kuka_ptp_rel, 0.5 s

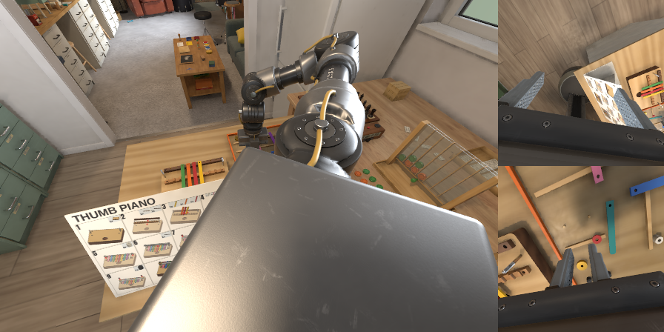R joints 86 92 -111 116 -67 -11 -10, 283 -561 876, 0 0 -100, -85 -53 0, 24. L joints 127 -11 -142 43 -84 67 129, 624 108 1250, 0 0 -100, 0 -100 0, 110. Torso joints 781. Head -66 52. Camera 80 -69 1470, 25 -56 -79, -91 -41 0

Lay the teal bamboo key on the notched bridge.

R: PTP_REL {A1 0.44, A2 5.22, A3 -9.76, A4 -5.24, A5 9.67, A6 -0.20, A7 -10.60}
R: GRIP(29.0)
L: PTP_REL {A1 0.35, A2 -0.40, A3 -1.65, A4 0.08, A5 1.31, A6 1.62, A7 0.57}
SET_torso({t1 -2.5})
